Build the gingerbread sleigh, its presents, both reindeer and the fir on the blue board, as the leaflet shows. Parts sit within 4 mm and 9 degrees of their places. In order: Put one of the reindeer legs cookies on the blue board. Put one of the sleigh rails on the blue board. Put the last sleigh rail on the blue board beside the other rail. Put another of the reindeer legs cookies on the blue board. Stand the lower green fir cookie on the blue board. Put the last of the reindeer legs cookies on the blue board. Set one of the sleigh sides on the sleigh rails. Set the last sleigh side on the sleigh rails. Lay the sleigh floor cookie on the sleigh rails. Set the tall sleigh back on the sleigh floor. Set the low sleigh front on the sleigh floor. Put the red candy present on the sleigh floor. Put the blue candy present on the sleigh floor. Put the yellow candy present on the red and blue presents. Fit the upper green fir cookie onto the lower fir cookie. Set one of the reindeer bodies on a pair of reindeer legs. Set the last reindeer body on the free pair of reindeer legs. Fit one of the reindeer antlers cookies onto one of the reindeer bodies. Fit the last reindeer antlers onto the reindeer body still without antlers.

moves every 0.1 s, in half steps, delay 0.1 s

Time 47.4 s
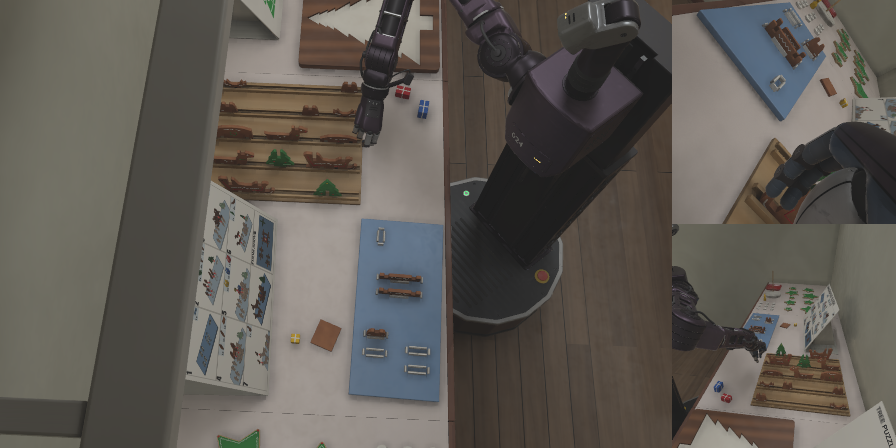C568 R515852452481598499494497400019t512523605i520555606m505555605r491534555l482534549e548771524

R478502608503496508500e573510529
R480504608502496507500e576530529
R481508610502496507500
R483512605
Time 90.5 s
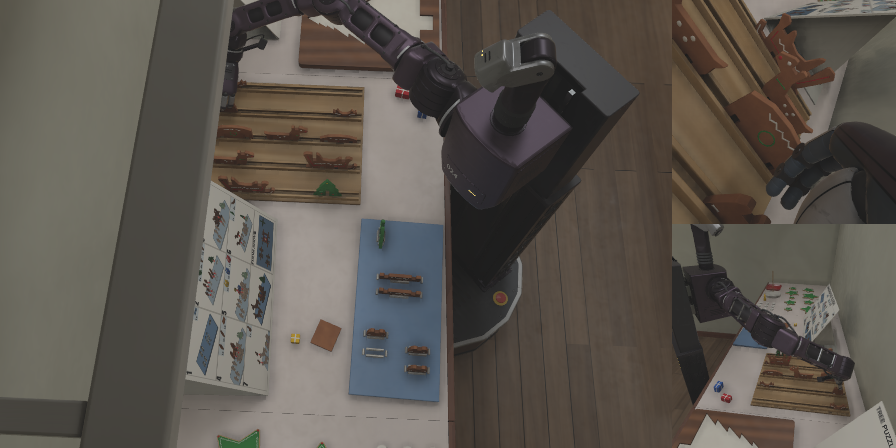C568 R428856479472596500497499400019t512523605i520555605m505556605r492534555l482533550e497786496

R505496497
hold
hold
hold
R500516497
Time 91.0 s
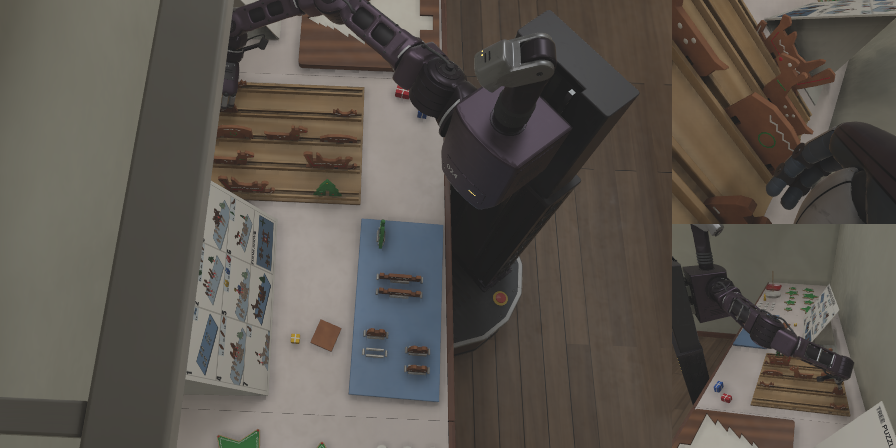C568 R428856479472596500497499400019t512523605i520555605m505556605r492534555l482533550e498786497

R500532497502500501500
R500534497
R503524497
R504518498
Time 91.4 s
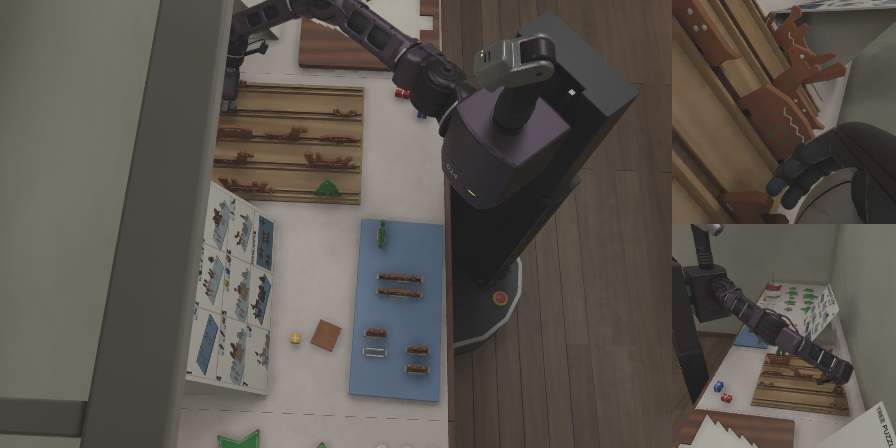C568 R428861479472596500497500400019t512523605i520555605m505556605r492534555l482533550e495785494

hold
hold
R503498497
hold
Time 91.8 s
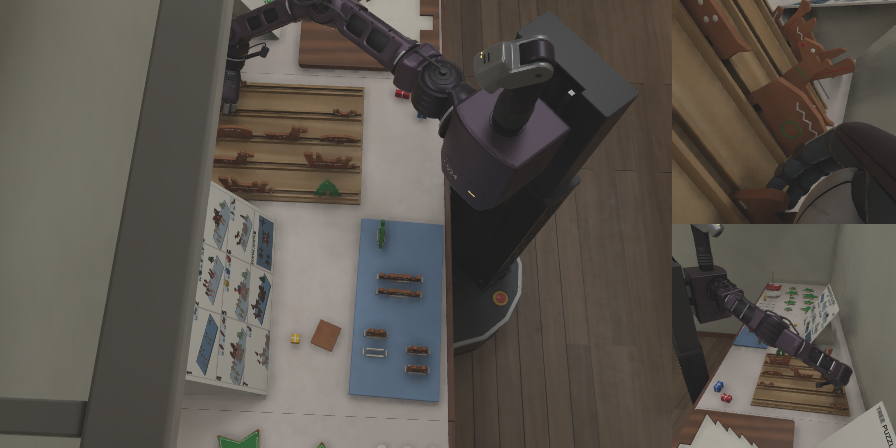C568 R428864479472596501497500400019t512523605i520555605m505556605r492534555l482533550e495787494

hold
hold
Rt500505500i500496500m500496500
hold
Rt500505500i500495500m500496500
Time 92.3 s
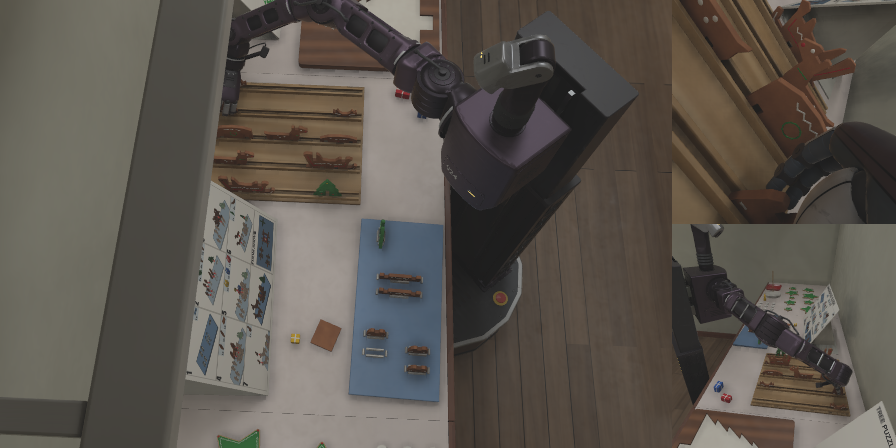C568 R428864479472596501497500400018t512524605i520555605m505555605r492534555l482533550e495787494

Rt500505500i500495500m500496500
Rt500501500i499500500m501500500
Rt501507498i499497499m500497499r500500499l500500499
Rt500502499i500499500m500499500r499500500l501500500
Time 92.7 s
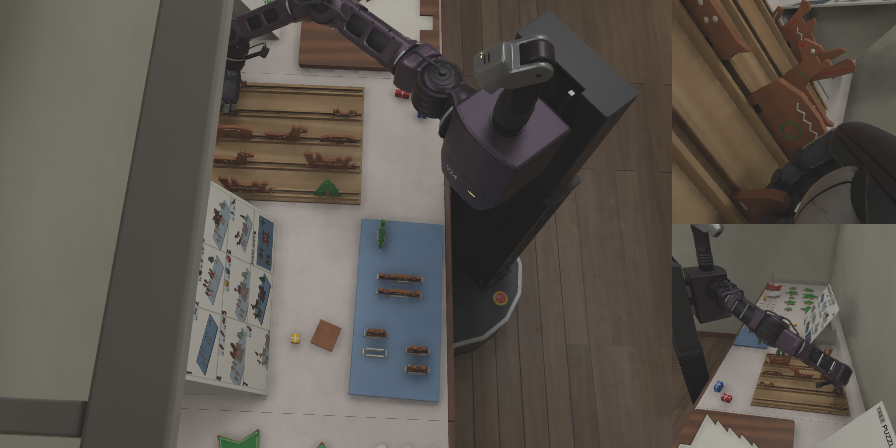C568 R428864479472596501497500400007t512530605i520550605m505550605r492534555l482533550e495787494

Rt501508498i500495499m500496499r500500499l500500499
Rt501513495i499492497m500494497r500500497l500500498
Rt502517494i498491497m500492497l501500498
R503494497l501500498
